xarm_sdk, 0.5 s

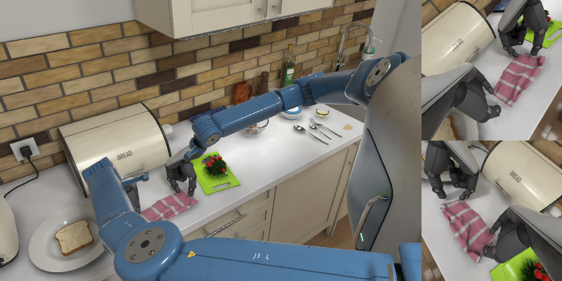R 642 -374 937, -14 21 -97, 93 -32 -20, 22, tips 21 36 177, 22 96 178, 9 62 105, -14 57 94, -30 55 85. L 771 -225 937, -20 14 -97, -35 92 20, 22, tips 21 -35 177, 22 -96 178, 9 -62 106, -14 -57 93, -30 -55 85. Camera 370 439 1765, 16 -80 -58, -98 -19 -2
right.set_servo_cartesian([642.2, -374.4, 937.1, -168.2, -8.6, 69.0])
right.set_gripper_position(138)
right.move_thumb(21.3, 35.8, 176.9)
right.move_index(21.8, 96.5, 178.0)
right.move_middle(9.0, 61.8, 105.3)
right.move_ring(-13.9, 57.1, 93.8)
right.move_little(-30.3, 55.4, 84.7)
left.set_servo_cartesian([771.5, -225.0, 936.7, 168.3, -8.1, -157.4])
left.set_gripper_position(137)
left.move_thumb(21.3, -35.4, 176.8)
left.move_index(21.6, -95.8, 177.6)
left.move_middle(9.3, -61.5, 105.7)
left.move_ring(-13.9, -57.1, 93.4)
left.move_little(-30.2, -55.1, 84.7)

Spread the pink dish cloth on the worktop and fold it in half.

right.set_servo_cartesian([634.8, -367.0, 934.3, -168.1, -8.5, 69.0])
right.set_gripper_position(140)
right.move_thumb(21.5, 35.8, 176.9)
right.move_index(21.2, 97.4, 178.1)
right.move_middle(8.6, 62.2, 105.0)
right.move_ring(-13.9, 57.1, 93.9)
right.move_little(-30.0, 55.4, 84.8)
left.set_servo_cartesian([765.1, -218.3, 934.0, 168.1, -8.0, -157.4])
left.set_gripper_position(145)
left.move_thumb(21.4, -35.4, 176.8)
left.move_index(20.8, -98.5, 178.7)
left.move_middle(9.2, -61.4, 105.7)
left.move_ring(-14.0, -57.5, 93.1)
left.move_little(-30.4, -55.4, 84.3)
